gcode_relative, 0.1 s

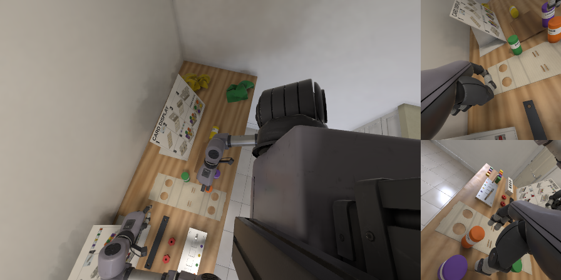R 184 -134 1023, 0 0 -100, 25 97 0, 72, tips 15 3 124, 24 90 125, 5 90 125, -11 40 66, -27 37 60. L 442 91 1052, -2 14 -99, -14 98 14, 0, tips 33 -78 95, 26 -110 121, 5 -40 64, -11 -38 59, -27 -36 55. Base. Camera 167 -53 1853, 5 -33 -94, -99 -14 0

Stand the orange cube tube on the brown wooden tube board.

T1 G91 G1 X0.0 Y0.0 Z0.0 A0.0 B0.0 C0.0 S72.1
M100 (base) 6.3 15.0 -3.0
